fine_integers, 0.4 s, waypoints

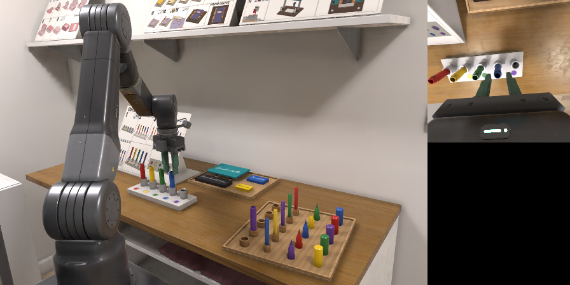R 520 233 117, 0 0 -100, 0 -100 0, 33. Base. Camera -267 -615 529, 74 61 -27, 63 -78 -4
52047,23316,11738,31413,45,-1,3307,0,0,0

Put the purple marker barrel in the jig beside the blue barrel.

51743,20504,14738,31411,1,-8,3307,33,2,-3
